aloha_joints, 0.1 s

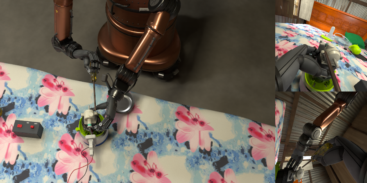R joints 2 85 -25 76 -60 -100 -33, 593 -52 181, 84 52 -17, -32 72 62, 12, tips 15 26 104, 17 50 105, 0 50 104, -10 46 102. L joints 6 101 22 35 -26 -22 53, 772 -5 138, 56 -75 -35, -81 -59 -1, 56, tips 13 -4 106, 18 -71 105, 3 -72 105, -11 -76 102. Torso joints 6. Camera 1172 264 1273, -44 -11 -89, -25 97 1
[0.113, 1.763, 0.383, 0.603, -0.448, -0.391, 0.927, 0.69, 0.013, -0.004, 0.106, 0.018, -0.071, 0.105, 0.003, -0.072, 0.105, -0.011, -0.076, 0.102, 0.038, 1.492, -0.444, 1.324, -1.045, -1.748, -0.584, 0.15, 0.015, 0.026, 0.104, 0.017, 0.050, 0.105, 0.000, 0.050, 0.104, -0.010, 0.046, 0.102, 0.006]

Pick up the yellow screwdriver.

[0.113, 1.763, 0.384, 0.601, -0.450, -0.389, 0.930, 0.51, 0.016, -0.046, 0.097, 0.017, -0.045, 0.101, 0.004, -0.059, 0.103, -0.010, -0.069, 0.102, 0.029, 1.464, -0.447, 1.406, -1.034, -1.746, -0.616, 0.00, 0.019, 0.064, 0.083, 0.017, 0.029, 0.094, 0.004, 0.037, 0.096, -0.010, 0.048, 0.103, 0.006]
